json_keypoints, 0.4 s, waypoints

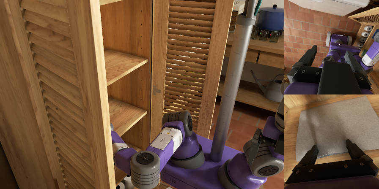R 247 -565 805, 0 -69 -73, -100 -1 0, 92. L 290 200 1164, 0 0 -100, 0 -100 0, 94. Camera 800 161 1610, -71 -48 -51, -56 83 0
{"right": {"points": [246.7, -482.6, 892.5, 302.9, -564.5, 805.0, 191.3, -565.2, 805.2]}, "left": {"points": [289.6, 200.2, 1284.1, 289.6, 143.1, 1164.1, 289.6, 257.1, 1164.0]}}

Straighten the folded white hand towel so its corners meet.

{"right": {"points": [243.8, -483.9, 890.3, 298.9, -565.5, 801.8, 187.2, -565.2, 802.5]}, "left": {"points": [289.6, 199.5, 1284.7, 289.7, 142.5, 1164.7, 289.7, 256.5, 1164.7]}}
